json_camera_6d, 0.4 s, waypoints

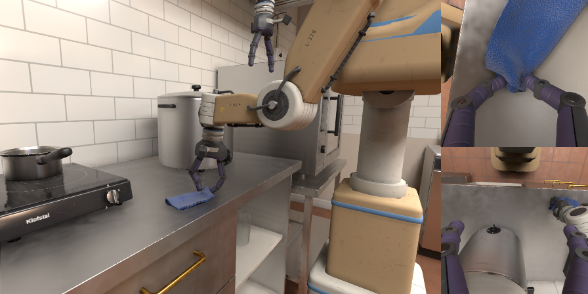R 133 -263 773, -1 99 16, -58 13 -81, 126, tips 0 -74 146, 0 74 147. L -41 122 715, -12 98 19, -97 -15 18, 21, tips 0 21 146, 0 -17 146. Camera 1159, 1 -99 -16
{"right": {"position": [0.133, -0.263, 0.773], "rotation": [0.816, 0.102, -0.569, -0.578, 0.126, -0.806], "gripper": 0.126, "thumb": [0.000, -0.074, 0.146], "index": [0.000, 0.074, 0.147]}, "left": {"position": [-0.041, 0.122, 0.715], "rotation": [-0.208, 0.158, -0.965, -0.971, -0.154, 0.184], "gripper": 0.021, "thumb": [0.000, 0.021, 0.146], "index": [0.000, -0.017, 0.146]}}

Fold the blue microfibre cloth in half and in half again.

{"right": {"position": [0.133, -0.263, 0.773], "rotation": [0.816, 0.103, -0.569, -0.578, 0.125, -0.806], "gripper": 0.126, "thumb": [0.000, -0.074, 0.146], "index": [0.000, 0.074, 0.147]}, "left": {"position": [-0.041, 0.091, 0.711], "rotation": [-0.208, 0.158, -0.965, -0.971, -0.155, 0.184], "gripper": 0.045, "thumb": [0.000, 0.030, 0.146], "index": [0.000, -0.030, 0.147]}}
